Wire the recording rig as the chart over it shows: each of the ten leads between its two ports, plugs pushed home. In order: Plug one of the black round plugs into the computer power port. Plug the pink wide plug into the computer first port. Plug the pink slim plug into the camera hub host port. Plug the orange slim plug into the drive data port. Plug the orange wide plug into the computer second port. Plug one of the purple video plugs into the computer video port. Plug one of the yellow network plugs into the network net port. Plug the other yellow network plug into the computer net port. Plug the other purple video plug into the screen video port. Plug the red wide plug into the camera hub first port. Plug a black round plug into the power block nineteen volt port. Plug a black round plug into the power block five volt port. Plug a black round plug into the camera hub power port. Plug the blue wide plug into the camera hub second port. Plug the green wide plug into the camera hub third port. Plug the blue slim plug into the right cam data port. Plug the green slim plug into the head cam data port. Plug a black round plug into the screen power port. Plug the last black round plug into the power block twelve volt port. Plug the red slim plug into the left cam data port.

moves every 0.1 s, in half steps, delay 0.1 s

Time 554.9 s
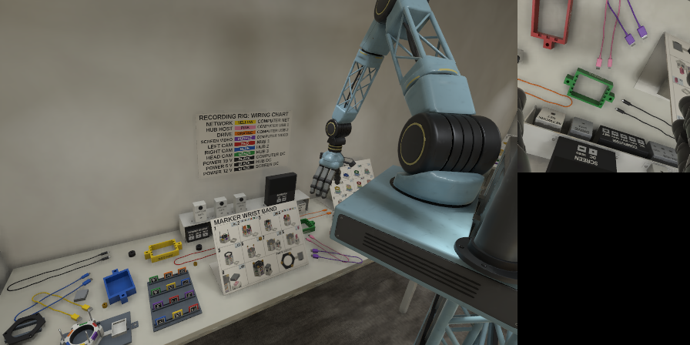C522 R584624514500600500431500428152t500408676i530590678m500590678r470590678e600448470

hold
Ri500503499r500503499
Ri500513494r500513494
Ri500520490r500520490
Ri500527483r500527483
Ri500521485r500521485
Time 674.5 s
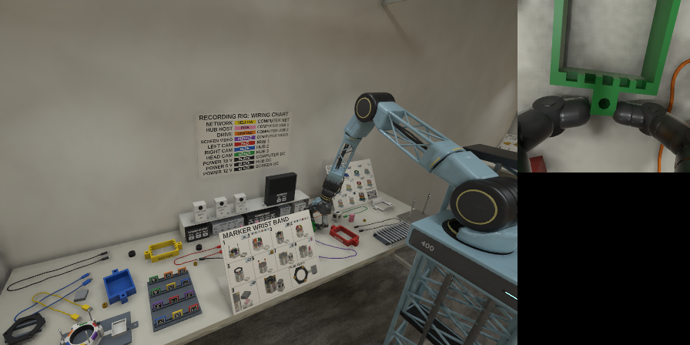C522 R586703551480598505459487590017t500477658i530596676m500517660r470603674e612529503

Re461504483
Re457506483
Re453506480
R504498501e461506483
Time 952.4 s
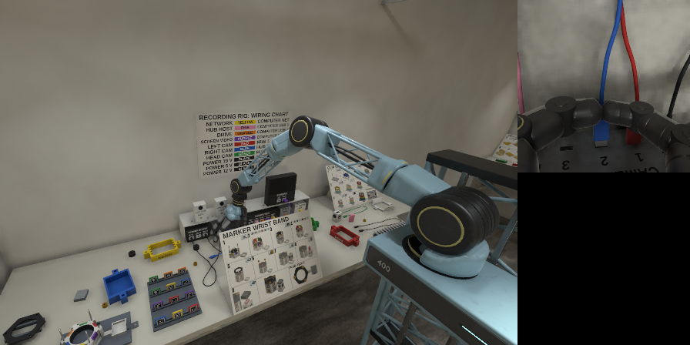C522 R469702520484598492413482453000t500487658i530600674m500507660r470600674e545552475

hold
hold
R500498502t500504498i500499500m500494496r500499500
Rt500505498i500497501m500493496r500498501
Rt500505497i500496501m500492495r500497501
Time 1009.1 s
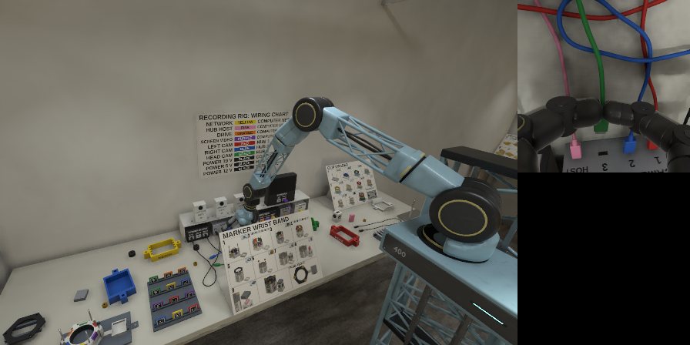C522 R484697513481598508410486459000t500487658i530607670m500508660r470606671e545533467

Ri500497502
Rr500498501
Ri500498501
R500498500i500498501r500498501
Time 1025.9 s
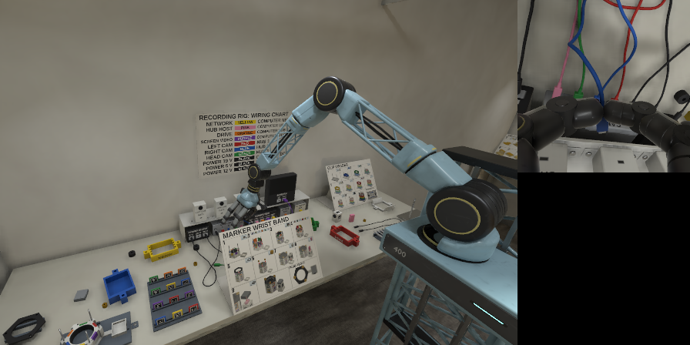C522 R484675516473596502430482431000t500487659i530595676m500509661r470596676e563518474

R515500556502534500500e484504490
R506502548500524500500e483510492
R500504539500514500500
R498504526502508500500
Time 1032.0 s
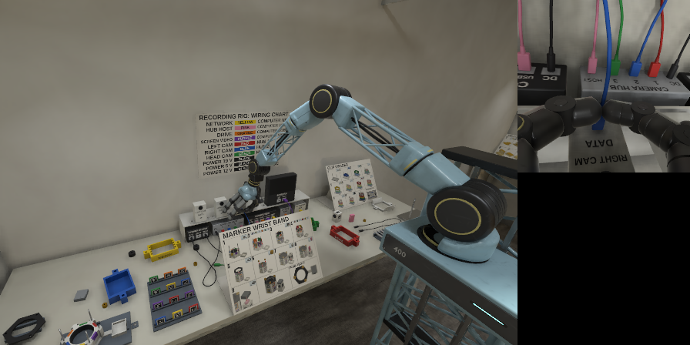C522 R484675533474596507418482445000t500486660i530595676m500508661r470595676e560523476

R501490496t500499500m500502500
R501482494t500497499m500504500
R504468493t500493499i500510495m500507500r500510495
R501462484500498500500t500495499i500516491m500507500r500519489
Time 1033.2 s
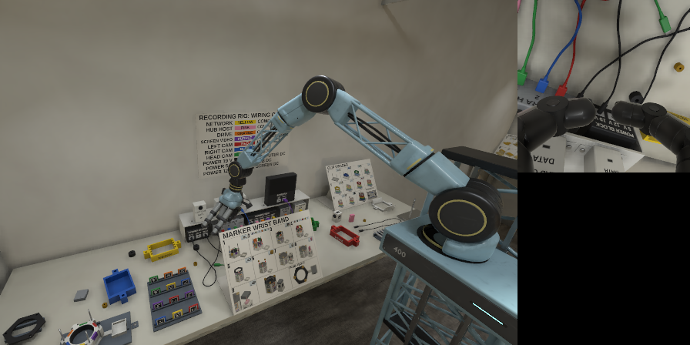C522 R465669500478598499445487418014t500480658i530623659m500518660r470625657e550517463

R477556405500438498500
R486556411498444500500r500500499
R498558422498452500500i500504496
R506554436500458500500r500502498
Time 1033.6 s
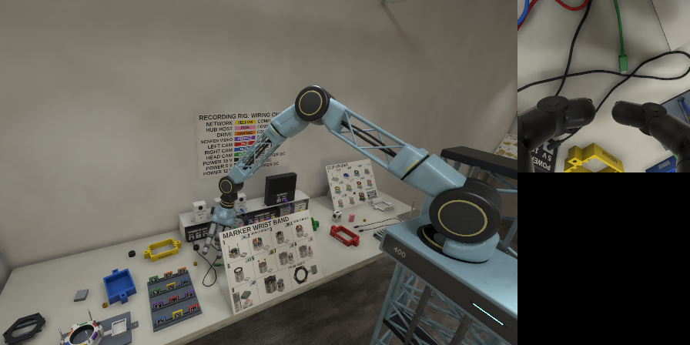C522 R460682477483598489490487401014t500480658i530622659m500518660r470623659e545526463

R504534460500476502500
R503512484
hold
R502498500500500500500
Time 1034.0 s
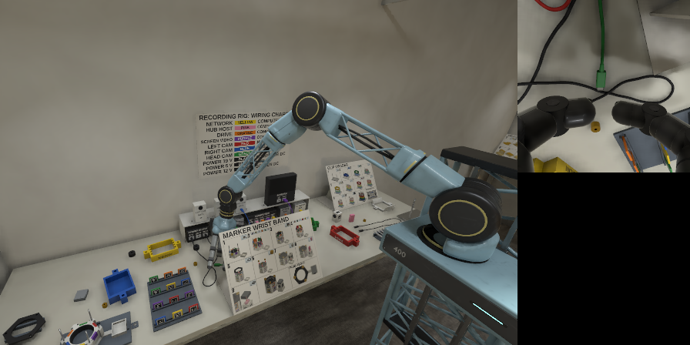C522 R461688470484598487505487401014t500480658i530622660m500518660r470623659e543531464

R500504500
R507526495496498499500
R514548491492496498500
R514556493492498498500
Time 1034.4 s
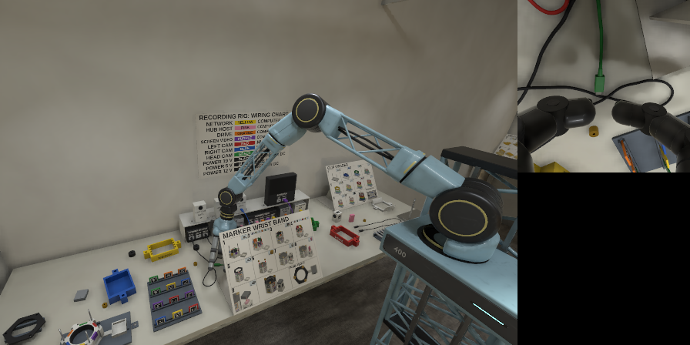C522 R461690469485598486506486401014t500480658i530622660m500518660r470623659e543532465

R509548496496498499500e494540511
R505540497e491532504
R500532498e493528505
R500526502e495522503
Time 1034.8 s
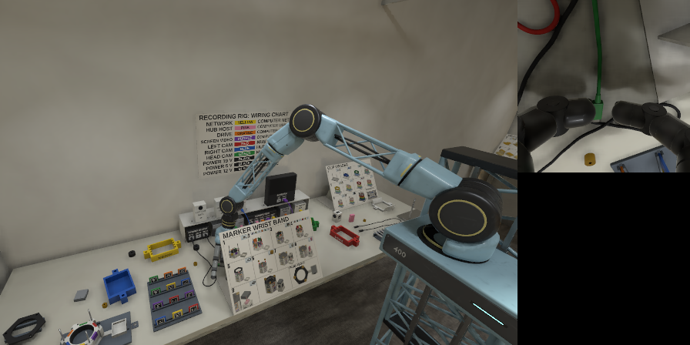C522 R463701468486597482508483402014t500480658i530622660m500518660r470623659e542542468

R502520500e496516501
R502514498e496512501
R502510500e498508502
Re496506499
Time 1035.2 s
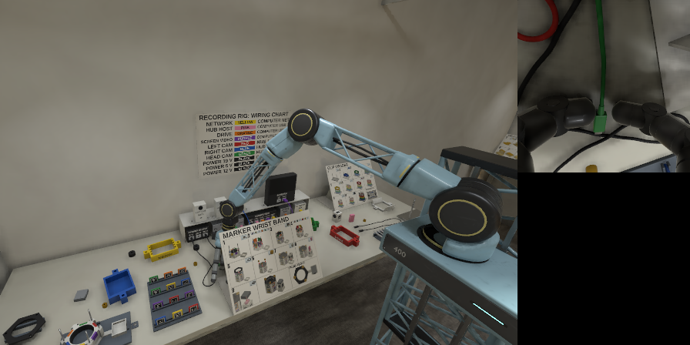C522 R463705468486597482508483402014t500480658i530622660m500518660r470623659e542545469

R502506498498500500500
hold
Rt500500501i500503497m500499500r500502498
Rt500503501m500495500
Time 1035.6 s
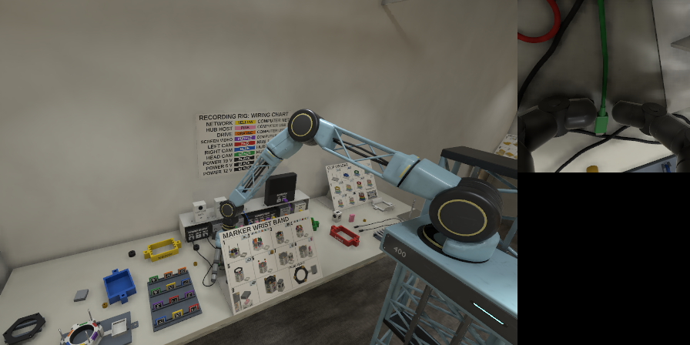C522 R463706468486597482508483402013t500481657i530622660m500518660r470623659e542546469

hold
Rt500503501m500495500
Rt500503501m500495500
Rt500503501m500495500
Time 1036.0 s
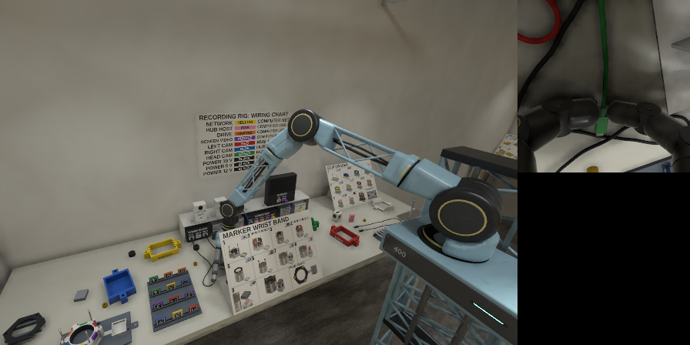C522 R464706469486597482508483402005t500484657i530621660m500513660r470622659e542546469

Rt500503501m500495500
Rt500503501
Rt500499500i500503497m500498498r500502498
Rt500500499i500499500m500495496r500499501
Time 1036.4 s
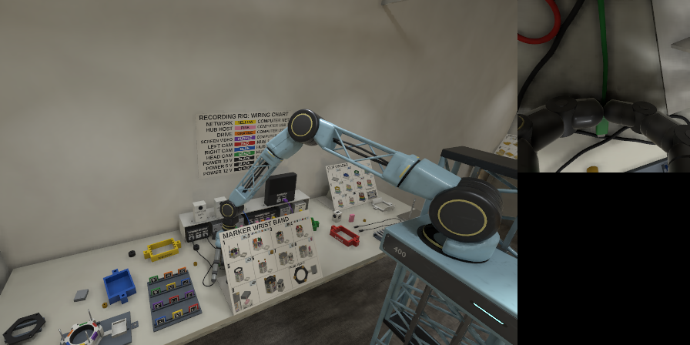C522 R464706468486597482508483402000t500487657i530621660m500510661r470622659e542546469

Ri500496503r500495504
R500500498t500502500i500495504m500495497r500493505
Ri500497502r500493505
Ri500499501r500492506
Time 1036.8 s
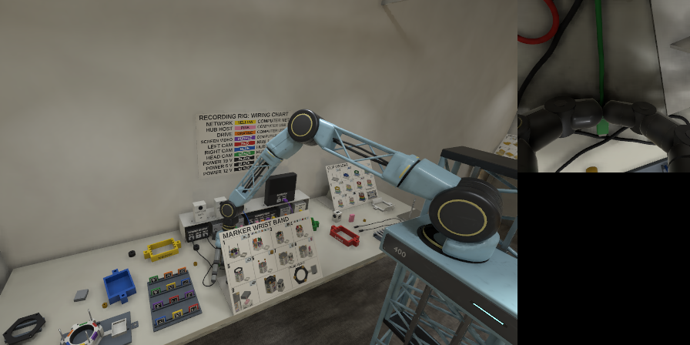C522 R464706468486597481508482402000t500487657i530612667m500509660r470615665e542546469

R500498498r500492505
R498492498
R498484498i500501499r500496503
R500472500t500502499m500496498r500495503
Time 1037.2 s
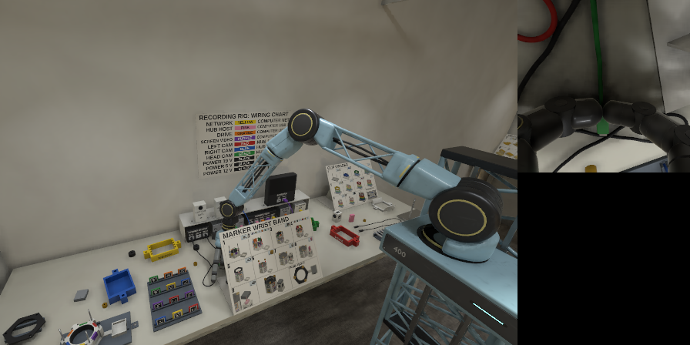C522 R463705468486597481508482402000t500487658i530611668m500509660r470607670e542545469

R500466502t500501499i500502498m500497499r500498501
R500464500i500505496r500503498
R498466498i500507495r500505497
R498476498i500508494r500504497
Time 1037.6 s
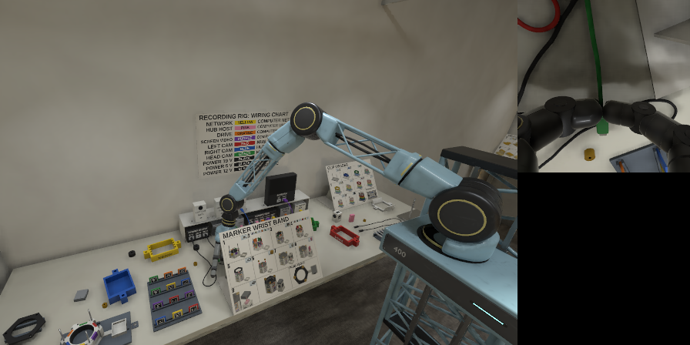C522 R463699468486597481508482402000t500486658i530608670m500509660r470605671e543540469

hold
hold
hold
R495478534502524498500t500502499i500505496m500497498r500501499
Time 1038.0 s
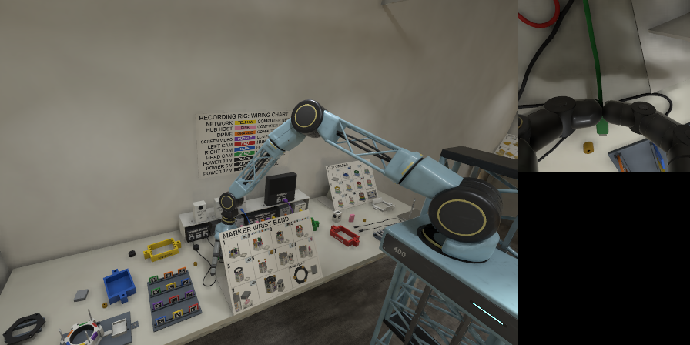C522 R463696468486597481508482402000t500486658i530611668m500509660r470609669e544538468

R487456569507548497500i500504497m500496498r500499501
R489444581509558498500t500503499i500503498m500495498r500497502
R495450573507560495500t500503498i500501500m500494497r500493504
R499452571508562493500t500504498i500498501m500493496r500492505
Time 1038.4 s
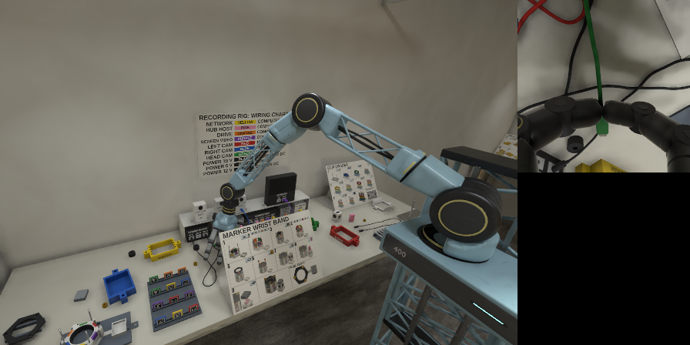C522 R461687481483598490474486404000t500486658i530613667m500508660r470607670e543531465

R503456570508562493500t500505497i500497502m500492495r500492505
R508462567506560493500t500506497i500494504m500491495r500493504
R511466564506556493500i500494504r500496502
R507474565506548493500m500490494
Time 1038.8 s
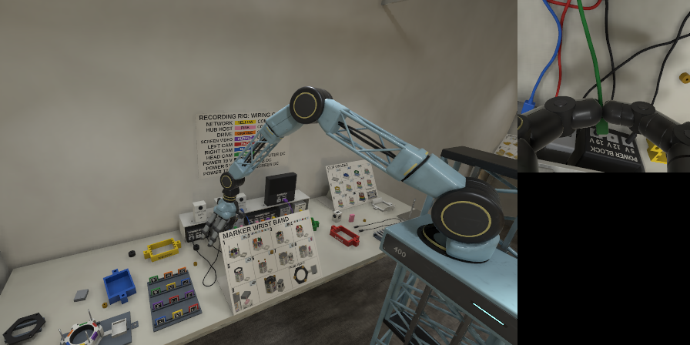C522 R462678496486599501434491426000t500486658i530608670m500508660r470598675e540525457

R504482566503542495500r500498500
R503492564501532496500
R502498558501524496500
R499500545503516497500
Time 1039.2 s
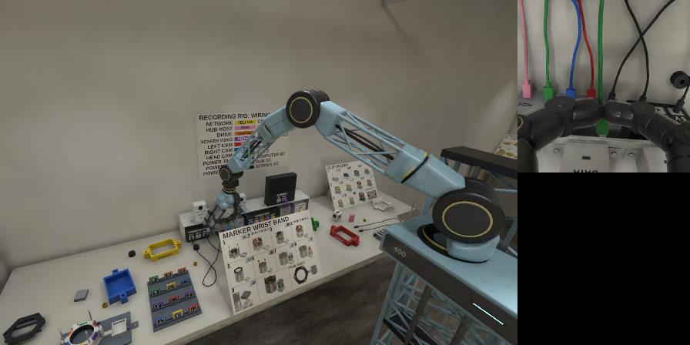C522 R463675510490599506415495447000t500486658i530605672m500508660r470595676e537526454

R493500531502508498500i500499500m500491495r500499501e486522497
R496502518m500492496e492514498
Rt500504498i500498501m500495497
R500498500502500500500t500503498i500498501r500503499
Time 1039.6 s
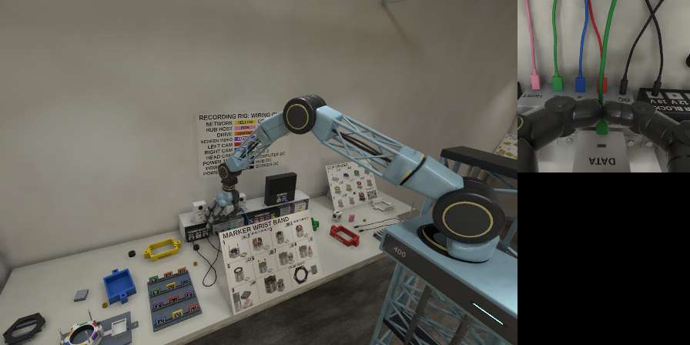C522 R462675516492599507412496452000t500486658i530603673m500508660r470595676e535531454

Ri500499500r500505497
R500500500r500506497
R499500504503498497500
R498500508504496493500
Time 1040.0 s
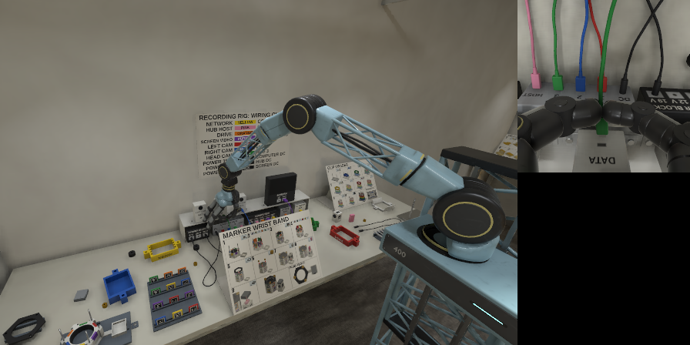C522 R462675516492599508412497452000t500486658i530602673m500508660r470599674e535531454

R494500507504494491500t500504498
R496502507504494493500t500503498r500501499
R496500507503496497500
R496500507502498498500
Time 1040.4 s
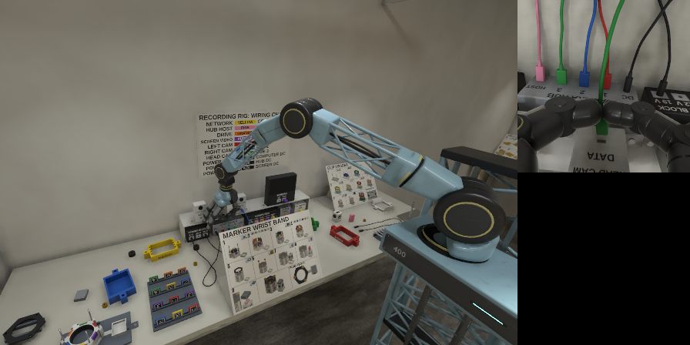C522 R462676518497599510414503449000t500486658i530602673m500508660r470601673e532534452

R496498507
R496500507
R499500506
R499500504
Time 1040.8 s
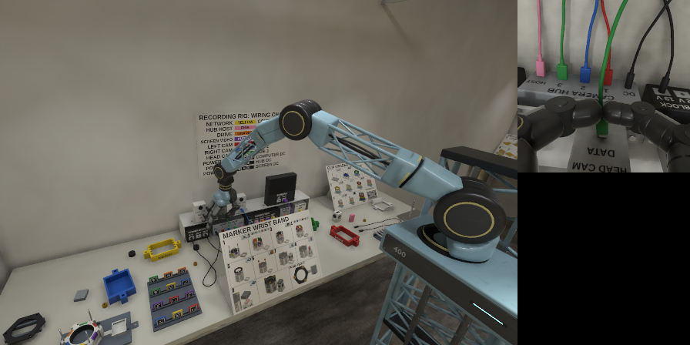C522 R461676519498599511414504448000t500486658i530602673m500508660r470602672e532535452

Rt500504498i500499500m500494497r500499501
Ri500497502m500493496r500497502
R500498502t500505497i500495502m500492496r500495503
Rt500506497i500495502m500491495r500495502
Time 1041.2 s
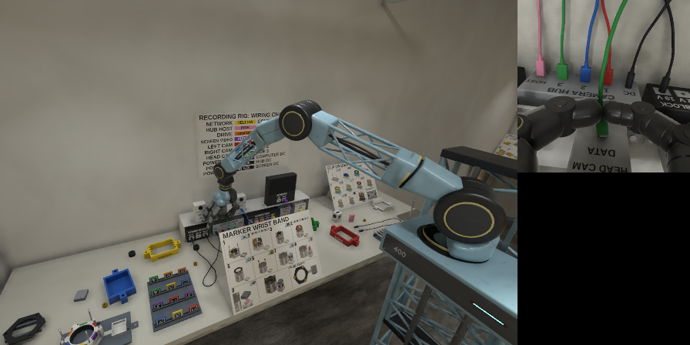C522 R461676520498599511414504448000t500486658i530601674m500508660r470600674e532536453

Ri500496502r500496502
Rt500507496i500498501m500490494
hold
Rr500499500
hold
R500500498
R503500495
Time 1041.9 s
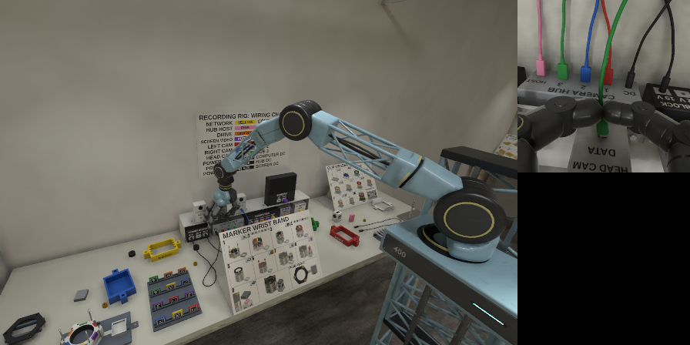C522 R461676520498599511414504448000t500486658i530595676m500508660r470595676e532536453

R503498497t500506497i500499501m500491495
R502498500t500504498m500494497
R499498504t500503498i500502499m500495497r500503499
R499500504i500505498r500505498
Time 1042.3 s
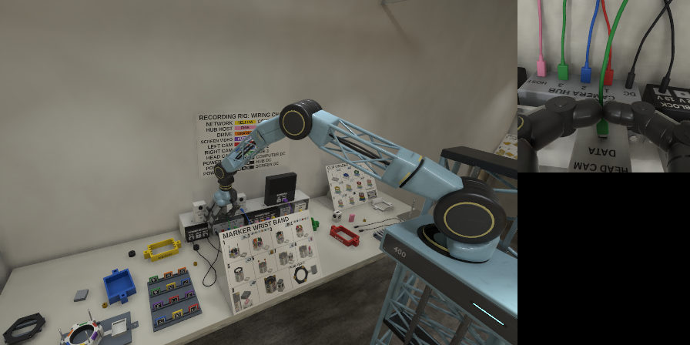C522 R461675520498599511414504448000t500487658i530595676m500508661r470595676e532535452

Ri500506497r500505498
R500500502t500504498i500503498m500494497
Rt500505497i500499500m500493496r500499500
Ri500497501m500492495r500497501
